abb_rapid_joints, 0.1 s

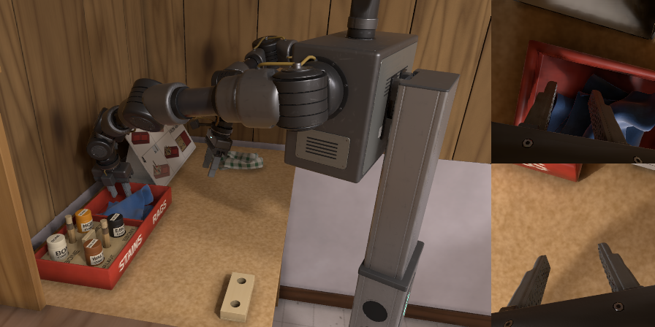R joints 87 10 -105 104 -63 -18 130, 483 -5 121, 19 23 -96, 78 -62 0, 60. L joints 81 6 -135 34 -34 39 -104, 702 176 40, 7 -30 -95, -92 -39 5, 40. Torso joints 861. Base. Camera -226 920 683, 48 -77 -42, -84 -54 3
T_ROB_R: MoveAbsJ [86.6,9.8,-104.9,104.3,-62.7,-18.4,129.6], vmax, fine, tool0;
T_ROB_R: g_MoveTo 59.8;
T_ROB_L: MoveAbsJ [81.4,6.0,-135.1,34.0,-33.9,39.1,-103.7], vmax, fine, tool0;
T_ROB_L: g_MoveTo 39.9;
Set_torso [860.5];
Set_base [0.0,0.0,0.0];

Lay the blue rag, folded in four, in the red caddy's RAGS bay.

T_ROB_L: MoveAbsJ [80.9,5.9,-135.1,33.8,-33.7,39.0,-103.7], vmax, fine, tool0;
Set_base [0.1,0.0,0.0];
